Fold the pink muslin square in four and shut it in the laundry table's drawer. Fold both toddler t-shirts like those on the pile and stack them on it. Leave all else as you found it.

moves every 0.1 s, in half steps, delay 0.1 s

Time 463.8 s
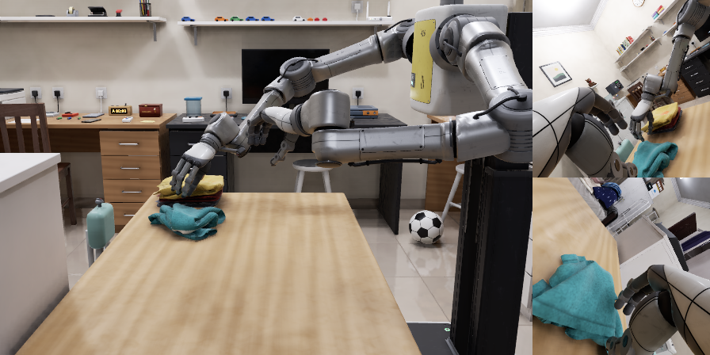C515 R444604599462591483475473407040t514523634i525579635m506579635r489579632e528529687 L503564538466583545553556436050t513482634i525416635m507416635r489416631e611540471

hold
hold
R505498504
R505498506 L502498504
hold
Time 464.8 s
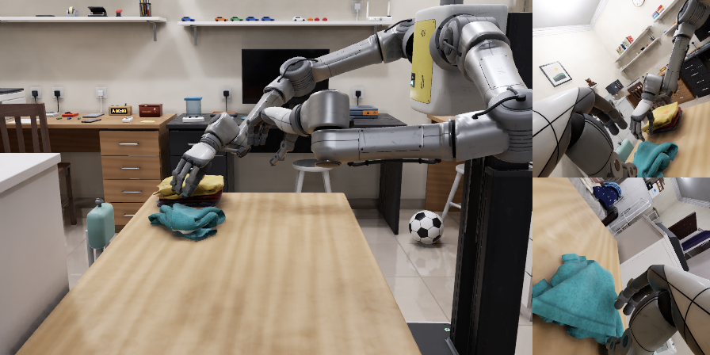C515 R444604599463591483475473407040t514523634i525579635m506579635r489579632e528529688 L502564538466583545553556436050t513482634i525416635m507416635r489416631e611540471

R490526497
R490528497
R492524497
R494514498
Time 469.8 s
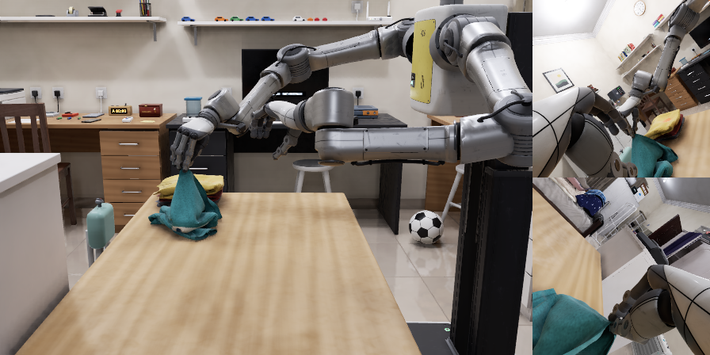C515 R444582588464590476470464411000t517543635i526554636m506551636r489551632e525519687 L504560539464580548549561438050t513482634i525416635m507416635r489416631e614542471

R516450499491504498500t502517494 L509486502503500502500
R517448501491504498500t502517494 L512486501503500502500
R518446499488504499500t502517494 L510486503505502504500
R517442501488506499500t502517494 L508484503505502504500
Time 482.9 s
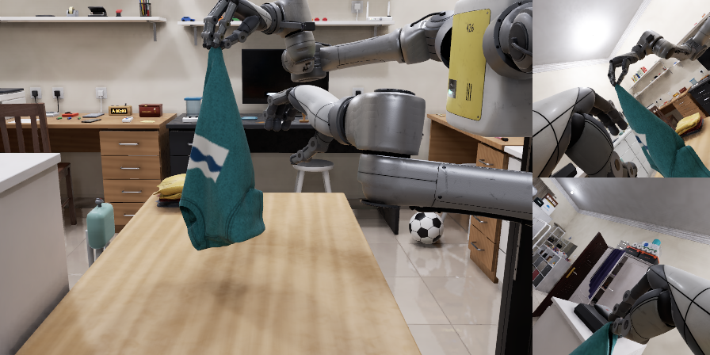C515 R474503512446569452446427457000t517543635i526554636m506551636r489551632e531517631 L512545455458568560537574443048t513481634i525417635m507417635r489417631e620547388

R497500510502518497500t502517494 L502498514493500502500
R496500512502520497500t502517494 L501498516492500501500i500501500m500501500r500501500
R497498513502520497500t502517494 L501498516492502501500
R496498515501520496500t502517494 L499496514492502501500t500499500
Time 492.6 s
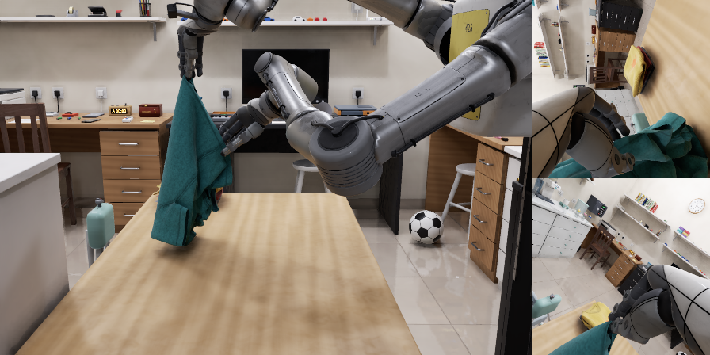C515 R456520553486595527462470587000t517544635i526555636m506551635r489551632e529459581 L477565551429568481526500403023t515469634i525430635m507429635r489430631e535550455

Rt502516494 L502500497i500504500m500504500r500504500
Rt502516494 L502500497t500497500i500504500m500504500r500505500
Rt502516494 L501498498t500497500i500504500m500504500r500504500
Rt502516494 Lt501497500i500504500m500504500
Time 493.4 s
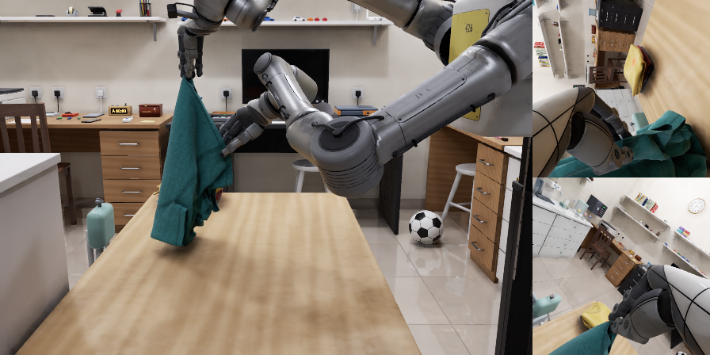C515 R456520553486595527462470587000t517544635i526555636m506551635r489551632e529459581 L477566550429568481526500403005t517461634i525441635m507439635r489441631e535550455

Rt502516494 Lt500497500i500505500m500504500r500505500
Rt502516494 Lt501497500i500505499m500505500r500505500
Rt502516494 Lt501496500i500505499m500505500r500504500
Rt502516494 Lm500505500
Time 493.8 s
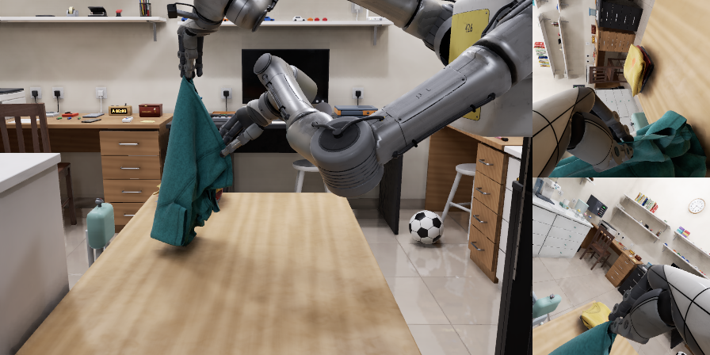C515 R456520553486595527462470587000t517544635i526555636m506551635r489551632e529459581 L477566550429568481526500403000t517460634i525445636m507445635r489447631e536550455

Rt502516494 Lt501494500
Rt502516494 Lt501496499m500502499
Rt502516494 Lt501489497i498507498m499504498
Rt502516494 Lt502483494i497510496m499506497
Rt502516494 Lt502481493i496511495m499507497
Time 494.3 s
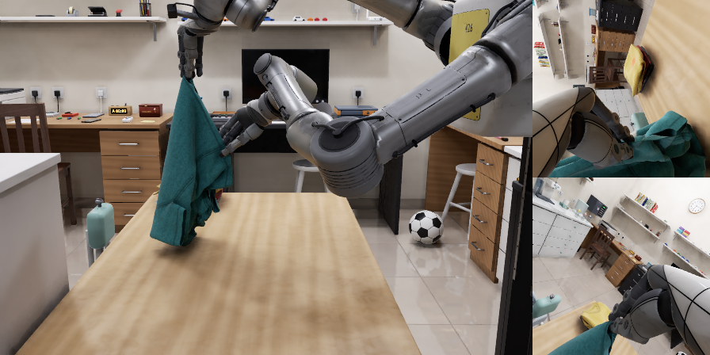C515 R456520553486595527462470587000t517544635i526555636m506551635r489551632e529459581 L477566550429568481526500403000t517459635i526446636m506447636r489449631e536550455

Rt502516494 Lt502482494i496511496
Rt502516494 Lt502482494
Rt502516494 L503498500t502482494
Rt502516494 Lt502482494
Rt502516494 Lt502482493
Rt502516494 L503498500t502482493
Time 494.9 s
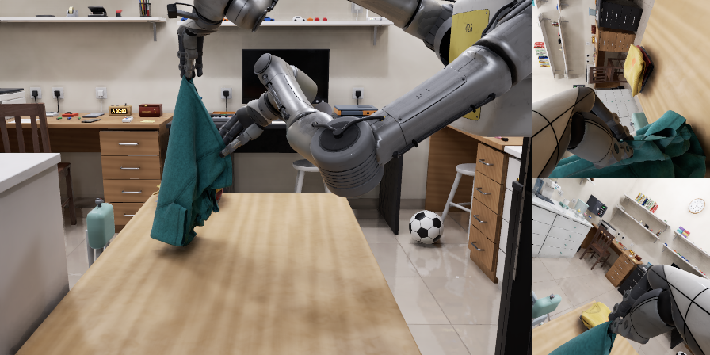C515 R456520553486595527462470587000t517544635i526555636m506551635r489551632e529459581 L477566550429568481526500403000t517458635i525445636m506448636r489449631e536550455

Rt502516494 Lt502482494
Rt502516494 Lt502482494
Rt502516494 Lt502482494
Rt502516494 Lt502482494
Rt502516494 Lt502482494
Rt502516494 Lt502482494
Rt502516494 Lt502482494
Rt502516494 Lt502482493
Rt502516494 Lt502482493
Rt502516494 Lt502482494
Rt502516494 Lt502482494
Rt502516494 Lt502482494
Rt502516494 Lt502482494
Rt502516494 Lt502483494
Rt502516494 Lt502483494
Rt502516494 Lt502483494
Rt502516494 Lt502482494
Rt502516494 Lt502482494
Rt502516494 Lt502483494
Rt502516494 Lt502483493
Rt502516494 Lt502483493
Rt502516494 Lt502483494
Rt502516494 Lt502482494
Rt502516494 Lt502482494
Rt502516494 Lt502482494
Rt502516494 Lt502482494
Rt502516494 Lt502482494
Rt502516494 Lt502482494
Rt502516494 Lt502483494
Rt502516494 Lt502483494
Rt502516494 Lt502483494
Rt502516494 Lt502482494
Rt502516494 Lt502482494
Rt502516494 Lt502483494
Rt502516494 Lt502483493
Rt502516494 Lt502483493
Rt502516494 Lt502482494
Rt502516494 Lt502482494
Rt502516494 Lt502482494
Rt502516494 Lt502482494
Rt502516494 Lt502482494
Rt502516494 Lt502482494
Rt502516494 Lt502483494
Rt502516494 Lt502483494
Rt502516494 Lt502483494
Rt502516494 Lt502483494
R503498502502498501500t502516494 L503496500t502482494
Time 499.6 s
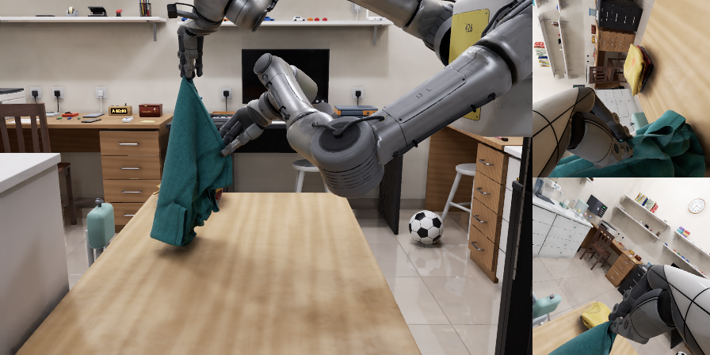C515 R456520553486595527462470587000t517544635i526555636m506551635r489551632e529459581 L477566550429568481526500403000t517458635i525445636m506448636r489449631e536550454

R505498504502490501500t502516494e504492505 L502494497501500498500t502483494
R505498506502484501500t502516494e507480511 L504494495500500497500t502483494
R505500509500480503500t502516494e509474515 L503492492501502496500t502483494
R507500511502478504500t502516494 L502490491501502496500t502482494
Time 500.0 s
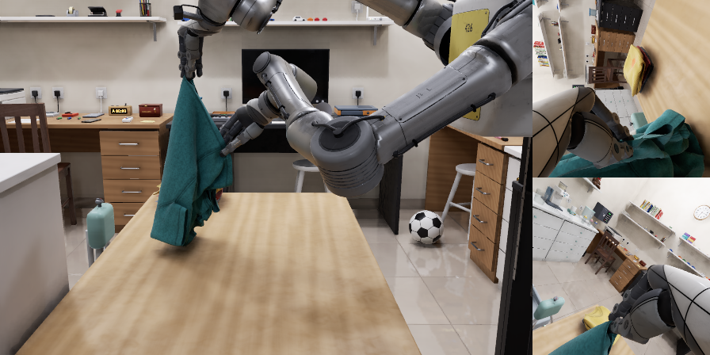C515 R456520553483595527455469584000t517544635i526555636m506551635r489551632e530457583 L477565549430569481525499403000t517458635i525445636m506448636r489449631e536550454

R507502511503476502500t502516494 L502490491501502496500t502482494
R504502511503474502500t502516494 L502490491502502494500t502483494
R503500512503472502500t502516494 L501490488502502494500t502483494
R504500511503470502500t502516494 L500490487502502494500t502483493
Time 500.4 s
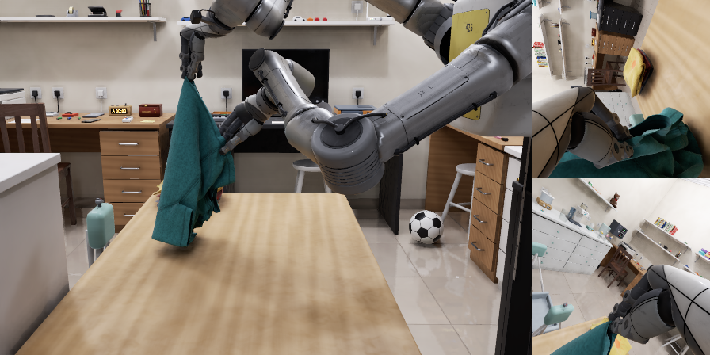C515 R456521555476594525441466573000t517544635i526555636m506551636r489551632e532452589 L477564547433572483524500403000t517458635i525445636m506448636r489449631e535548452

R504502511503470502500t502516494e500504548 L501488486502502494500t502482494
R504502511502470504500t502516494 L501486486502502494500t502482494
R504504511502470504500t502516494 L501488486501502493500t502482494
R504504511502470504500t502516494 L501488486501502493500t502483494e494484488
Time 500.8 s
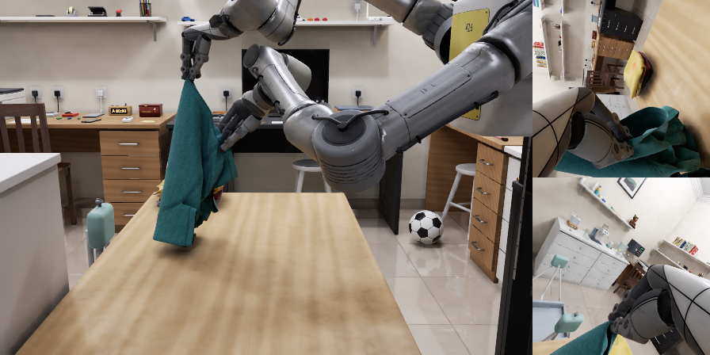C515 R455521557469593521427462557000t517544635i526555636m506551636r489551632e533451599 L477561544436575486522500402000t517458635i525445636m506448636r489449631e535547449

R504504511502470504500t502516494 L501486483501502493500t502483494
R505504509502470504500t502516494 L501486483501500493500t502483494
R505504506502472504500t502516494 L502486484501500493500t502483494
R505504504500474503500t502516494e506504535 L502486484499502494500t502483494
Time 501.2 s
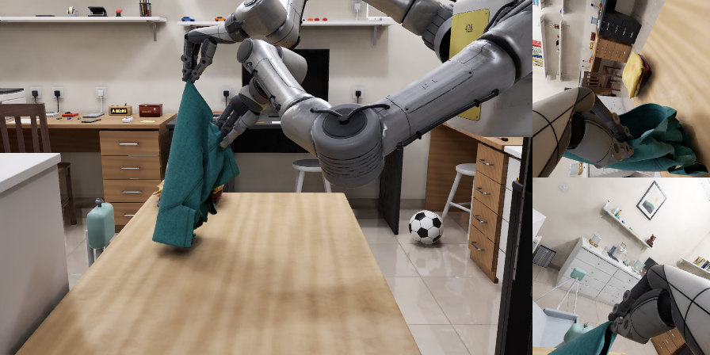C515 R455522558462591516418459539000t517544635i526555636m506552636r489551632e535451610 L477559541440579486521499402000t517458635i525445636m506448636r489449631e535544446

R503504502500476503500t502516494 L500484480499502494500t502483494
R504504501499478504500t502516494 L499482479501502493500t502483494
R506504502499478504500t502516494 L500480477501500493500t502483494
R506504502499476502500t502516494 L498478476501500493500t502483494
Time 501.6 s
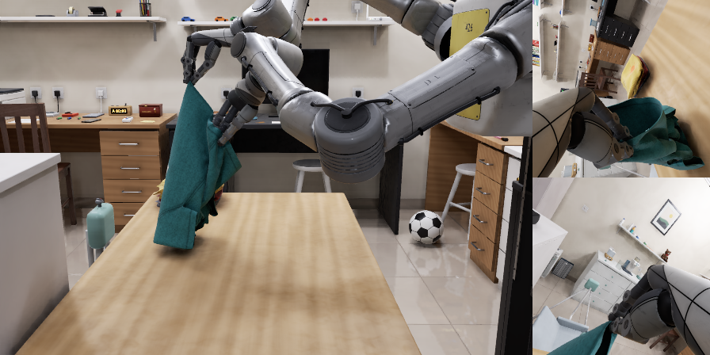C515 R455523557457590509413457524000t517544635i526555636m506552636r489551632e536452617 L476556536443581488520499402000t517458635i525445636m506448636r489449631e535542443

R506506502499476502500t502516494 L498476473499502492500t502483494
R507506501499476504500t502516494 L499474472499502492500t502483494
R507506498499476504500t502516494e507514531 L498474470498500493500t502483494
R508506496500478503500t502516494 L498474470498500493500t502483494
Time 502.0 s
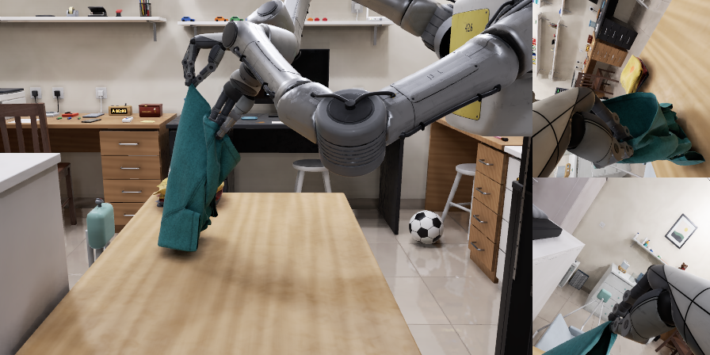C515 R456525557455589502411455509000t517544635i526554636m506552636r489551632e538454625 L476551531448584488519497402000t517458635i525445636m506448636r489449631e534538439

R508506496500478503500t502516494 L498472470499502492500t502483494
R510508497498478503500t502516494 L497470468501502493500t502483494
R508508496498480503500t502516494 L498470470501500493500t502483494
R508510496499480502500t502516494 L499470472499500492500t502483494
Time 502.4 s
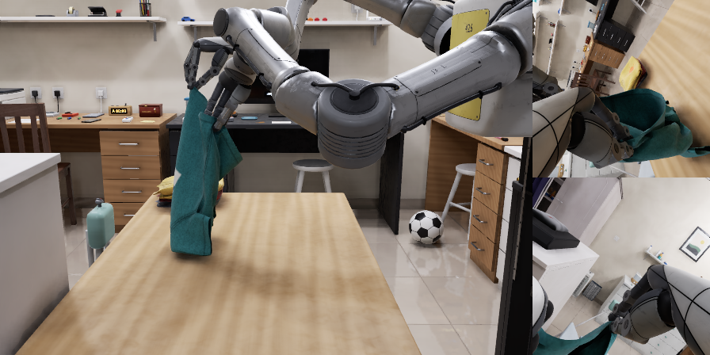C515 R457527555453588494412453495000t517544635i526554636m506552636r489551632e539457631 L475546524452587488517496402000t517458635i525445636m506448636r489449631e534534436

R506508495500482503500t502516494 L498472473499500492500t502483494
R506508495499484504500t502516494 L498474476498500493500t502483494
R506508495499484504500t502516494 L502474478499500494500t502483494
R506512495499484502500t502516494e501518516 L503474480499500494500t502483494
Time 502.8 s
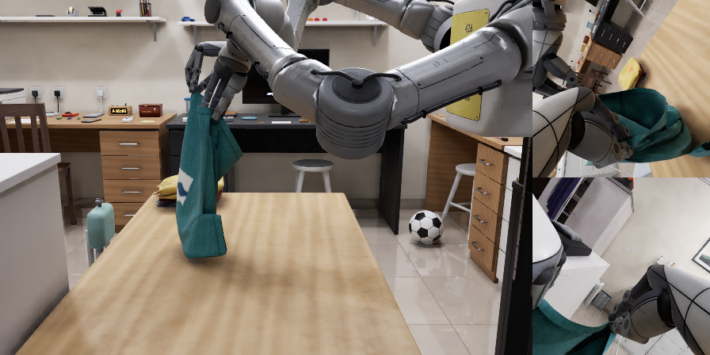C515 R458529553452587488415451483000t517544635i526554636m506552636r489551632e540461636 L475540519457589487517494402000t517458635i525445636m506448636r489449631e534530433

R508512493499486502500t502516494 L502474481499500494500t502483494
R510514490500488503500t502516494 L500474480498500493500t502483494
R509516489499488504500t502516494 L500474480498500493500t502483494
R507518485498488503500t502516494 L499474482499500494500t502483494
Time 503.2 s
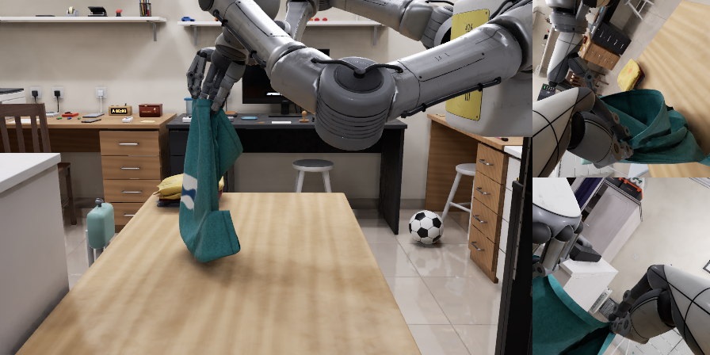C515 R459532551452586484418449475000t517544635i526554636m506552636r489551632e540465639 L475535514461591487516493402000t517458635i525445636m506448636r489449631e533527432

R508520483498488503500t502516494 L502474481499498494500t502483494
R509522482498488503500t502516494 L502472481499498494500t502483494
R509522482498490503500t502516494 L502472484498500493500t502483494
R508522481498490503500t502516494e488530496 L501474486498500493500t502483494
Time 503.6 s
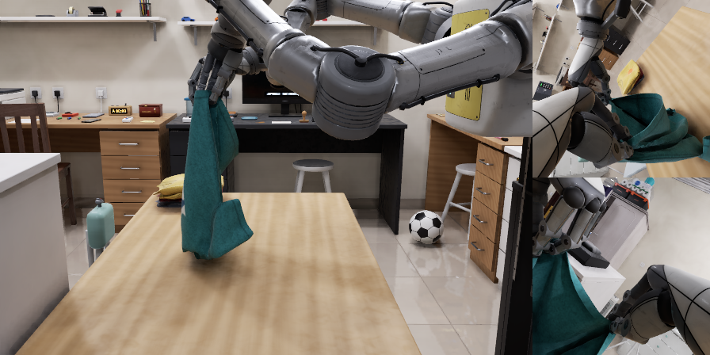C515 R460537547452585478421447469000t517544635i526554636m506552636r489551632e539471640 L475530510465593486517492402000t517458635i525445636m506448636r489449631e533523431

R506522479498490503500t502516494 L501474486t502483494
R508522481498490503500t502516494 L499474484498498496500t502483494
R508520481498492503500t502516494 L501474486498500496500t502483494
R505516484498492503500t502516494 L501478488498500496500t502483494
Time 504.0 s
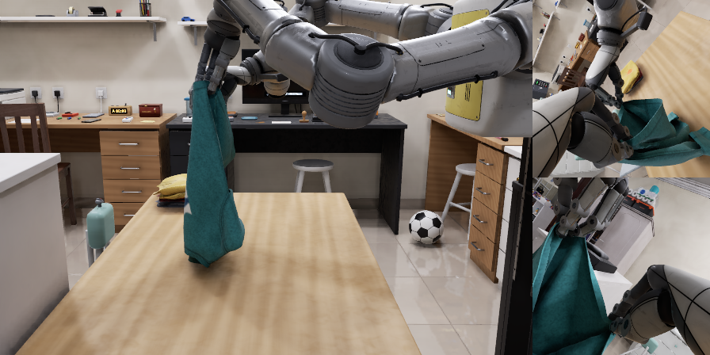C515 R461542543452584474425445464000t517544635i526554636m506552636r489551632e537477640 L474525507469594485517490402000t517458635i525445636m506448636r489449631e532519430

R505516486498494503500t502516494 L501482488498500496500t502483494
R506514489499494502500t502516494 L502484491t502483494
R506512489499494502500t502516495 L502486494500498497500t502483494
R505506491t502516494 L501488496t502483494
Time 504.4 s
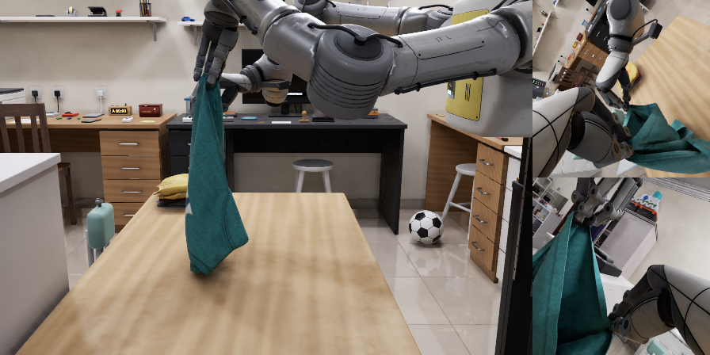C515 R462545540452583471427444461000t517544635i526554636m506551635r489551632e535482639 L474522505471595484516488402000t517458635i525445636m506448636r489448632e531516430

Rt502516494 Lt502483494
Rt502516494 Lt502483494
Rt502516494 Lt502483494
Rt502516494 Lt502483494
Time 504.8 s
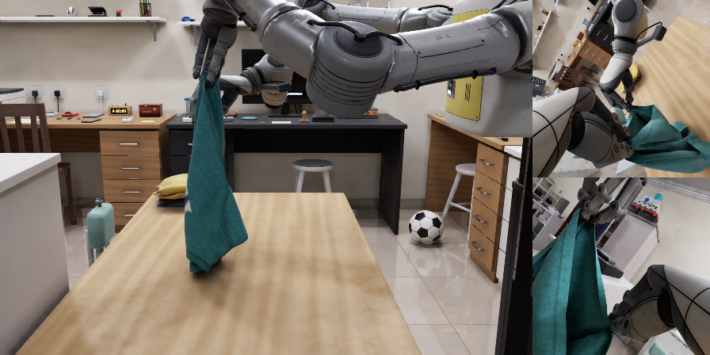C515 R462546539451582470428443461000t518545635i526555636m506551635r489551632e535484639 L474521504472595484517488402000t517458635i525445636m506448636r489448632e531515430

Rt502516494 Lt502483494
Rt502516494 Lt502483494
R503500500t502516494 Lt502483494
R501500498t502516494 Lt502483494
Rt502516494 Lt502483494
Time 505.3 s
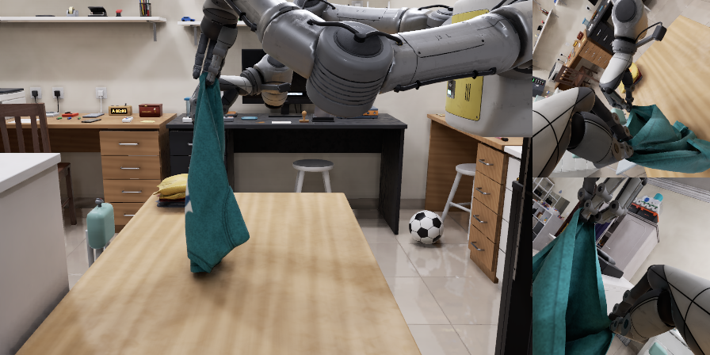C515 R462546539451582470428443461000t518545635i526555636m506551635r489551632e535484639 L474521504472595484517488402000t517458635i525445636m506448636r489448632e531515430

Rt502516494 Lt502483494
Rt502516494 Lt502483494
Rt502516494 Lt502483494
Rt502516494 Lt502483494
Rt502516494 Lt502483494
Rt502516494 Lt502483494
Rt502516494 Lt502483494
Rt502516494 Lt502483494
Rt502516494 Lt502483494
Rt502516494 Lt502483494
Rt502516494 Lt502483494
Rt502516494 Lt502483494
Rt502516494 Lt502483494
Rt502516494 Lt502483494
Rt502516494 Lt502483494
Rt502516494 Lt502483494
Rt502516494 Lt502483494
Rt502516494 Lt502483494
Rt502516494 Lt502483494
Rt502516494 Lt502483494
Rt502516494 Lt502483494
Rt502516494 Lt502483494
Rt502516494 Lt502483494
Rt502516494 Lt502483494
Rt502516494 Lt502483494
Rt502516494 Lt502483494
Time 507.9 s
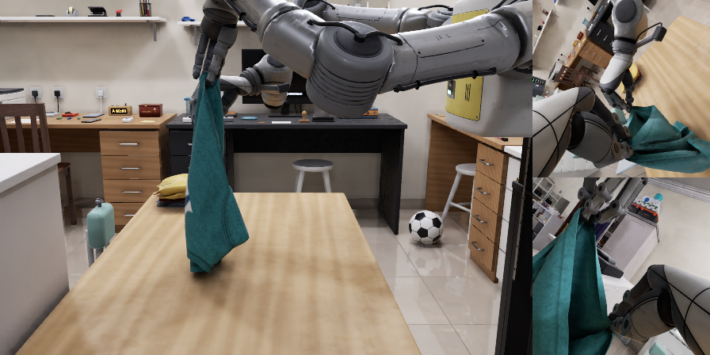C515 R462546539451582470428443461000t518545635i526555636m506551635r489551632e535484639 L474521504472595484517488402000t517458635i525445636m506448636r489449632e531515430

Rt502516494 Lt502483494
Rt502516494 Lt502483494
Rt502516494 Lt502483494
Rt502516494 Lt502483494
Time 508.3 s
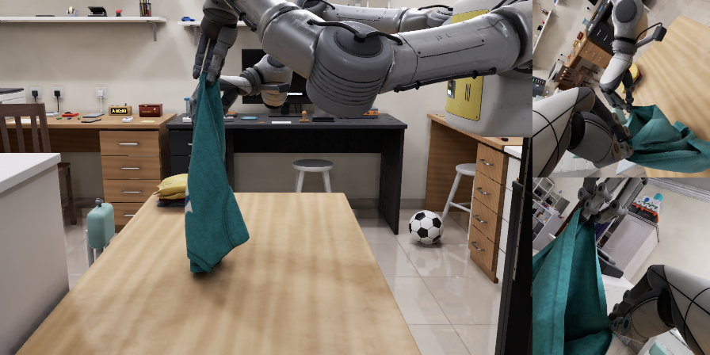C515 R462546539451582470428443461000t518545635i526555636m506551635r489551632e535484639 L474521504472595484517488402000t517458635i525445636m506448636r489449632e531515430

Rt502516494 Lt502483494
Rt502516494 Lt502483494
Rt502516494 Lt502483494
Rt502516494 Lt502483494
Rt502516494 Lt502483494
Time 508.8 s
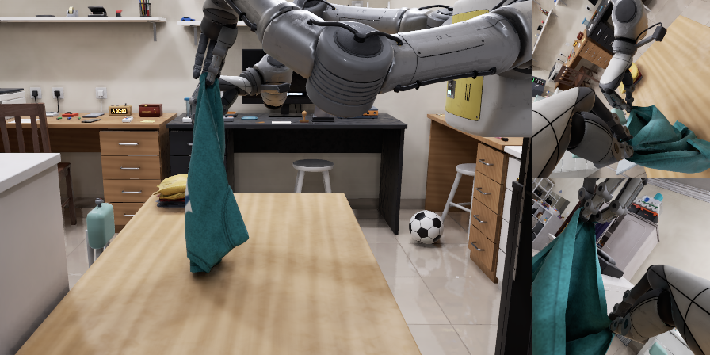C515 R462546539451582470428443461000t518545635i526555636m506551635r489551632e535484639 L474521504472595484517488402000t517458635i525445636m506448636r489449632e531515430

Rt502516494 Lt502483494
Rt502516494 Lt502483494
Rt502516494 Lt502483494
Rt502516494 Lt502483494
Rt502516494 Lt502483494
Rt502516494 Lt502483494
Rt502516494 Lt502483494
Rt502516494 Lt502483494
Rt502516494 Lt502483494
Rt502515494 Lt502483494
R503500500t501510496i498493498m500500499r500503500 Lt502483494
R502502497t501506498i498497498m500502499 Lt502483494
R502502497t500499499i499504499m500508500r500507500e495500491 Lt502483494
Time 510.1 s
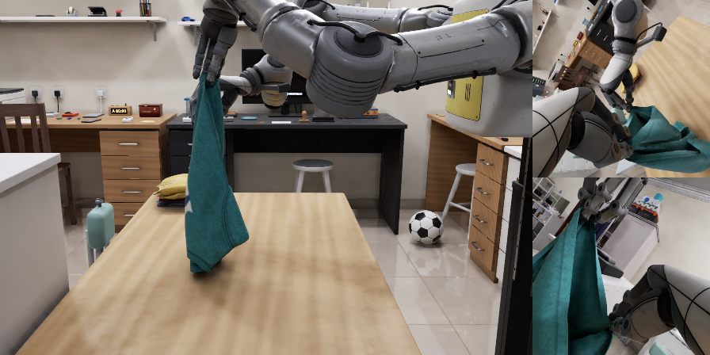C515 R462546539451582470428443461000t517544635i526554636m506551635r489552632e534484639 L474521504472595484517488402000t517458635i525445636m506448636r489449632e531515430

R501502496t500502500i499502500m500504501r500503500 Lt502483494
R502502494t500499500i499504499m500506501r500505500 Lt502483494
R504502495t500499500i500502499m500502500 Lt502483494
Rt499495499i500506498m500505500r500506500 Lt502483494
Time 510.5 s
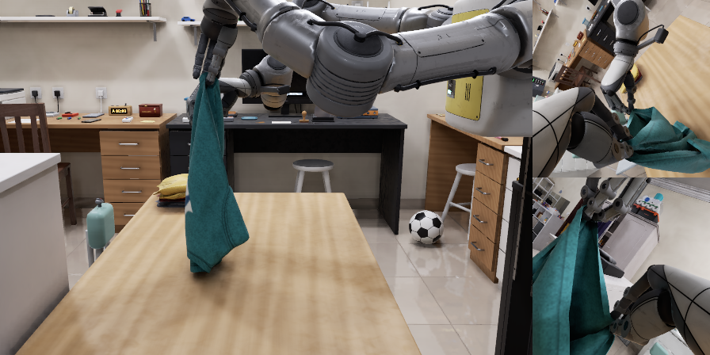C515 R462547537452582470428443461000t517543635i525558636m506557636r489557632e534484638 L474521504472595484517488402000t517458635i525445636m506448636r489449632e531515430

Rt500499500i500501500m500501500r500501500 Lt502483494
R506492502t499496500i500503501m500504500r500503500 Lt502483494
R508482506r500503500 Lt502483494
R513472513t499494500i500505500m500507500r500506500 Lt502483494
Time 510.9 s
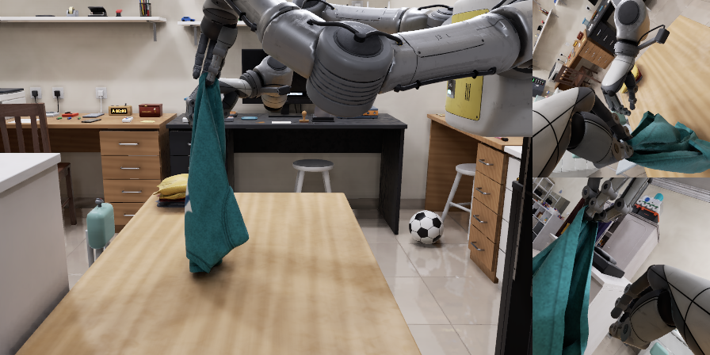C515 R462547537451582470428443461004t517540635i525562635m506560635r489561632e534484638 L474521504472595484517488402000t517458635i525445636m506448636r489449632e531515430

R518468519t500499500i500501500m500501500r500501500 Lt502483494
R521470522t500497500i500503500m500503500r500503500 Lt502483494
R520478523t499495500i500505500m500505500r500505500 Lt502483494
R520490523500500497500t499491500i500509500m500509500r500509500e515490519 L503498500t502483494
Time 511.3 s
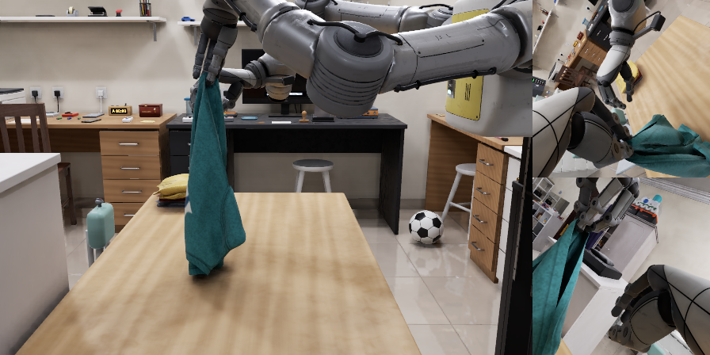C515 R465541541451582470428443461012t516537634i525565636m506565635r489565632e537480642 L474521504472595484517488402000t517458635i525445636m506448636r489449632e531515430

R519500525496500492500t498490500i500511500m500511500r500511500e515496519 L503496500t502483494
R519508528493500487500t499491500i500509500m500509500r500509500e519504530 L503494500t502483494
R520512533488500483500e523510533 L503492500t502483494
R519514535486500479500e524512534 L503492500t502483494
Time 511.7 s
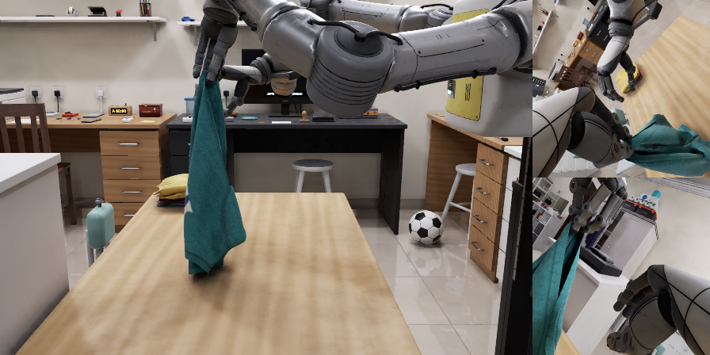C515 R469541546456584468425446463034t514526635i525576635m506576635r489577632e541479647 L474520504472595484517488402000t517458635i525445636m506448636r489449632e531514430

R518518532486502476500 L504492501t502483494
R515520527484502478500 L503490500t502483494
R511522521485502481500 L503490500t502483494
R506522515485502481500 L503490500t502483494
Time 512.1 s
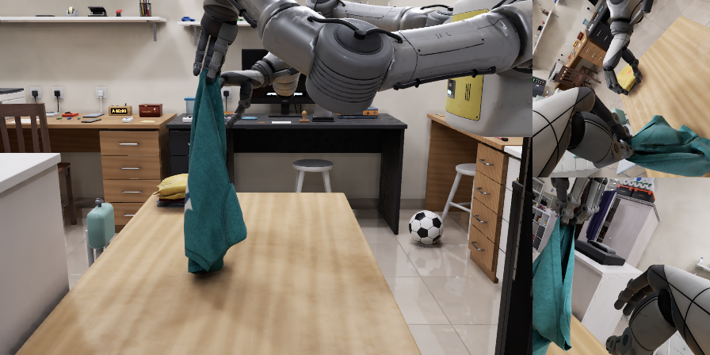C515 R473546553469586459416455469039t514523634i525578635m506579635r489579632e546481655 L474519504472595484517488402000t517458635i525445636m506448636r489449632e531514430

R503524510484504482500 L503488500t502483494
R502530507482504484500 L503488500t502483494
R502534507482506484500 L503488500t502483494
R501534508482506484500 L503488500t502483494
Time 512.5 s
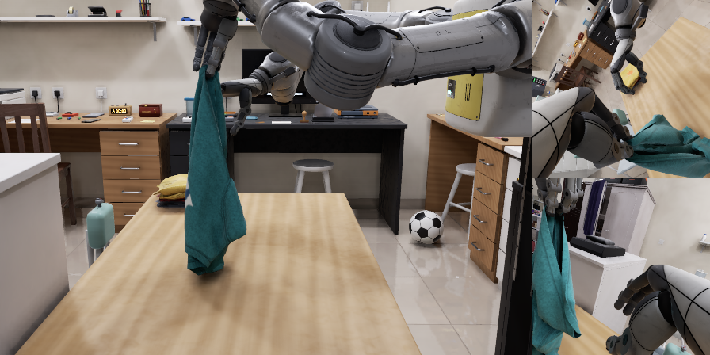C515 R473552555479584450410463476039t514523634i525578635m506579635r489579632e549489658 L474517504472595484517488402000t517458635i525445636m506448636r489449632e531512431

R502534507481508485500 L503486500t502483494
R504536505481508485500 L503488500t502483494
R501534506483508486500e505556504 L504488498t502483494
R502532504484506488500e505550504 L504490498t502483494
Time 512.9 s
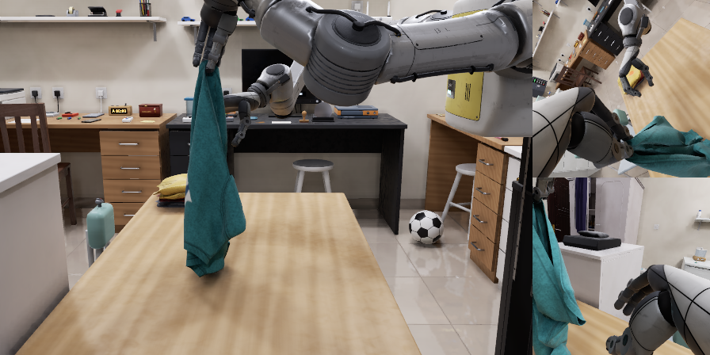C515 R473560556486578440405472485039t514523634i525578635m506579635r489579632e550500661 L474515504472595484517488402000t517458635i525445636m506448636r489449632e530511431

R502528504485506491500e504546501 L502492497t502483494
R503524502489504491500e508542503 L501496498t502483494
R502514501492504494500e506530502 L503492500t502483494
R506512499495502496500e501522498 Lt502483494
